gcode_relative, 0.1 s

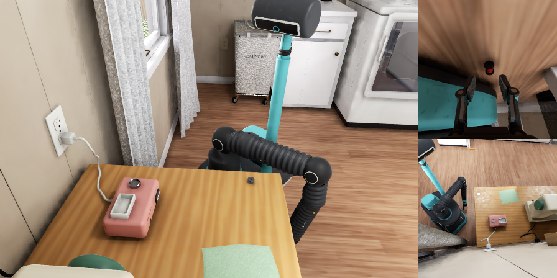R 79 296 72, 34 -36 -87, 73 68 0, 48. Camera 846 778 1351, -55 -62 -55, -75 66 1

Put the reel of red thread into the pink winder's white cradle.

G91 G1 X2.4 Y-0.8 Z-10.7 A-0.5 B-0.6 C0.8 S48.2
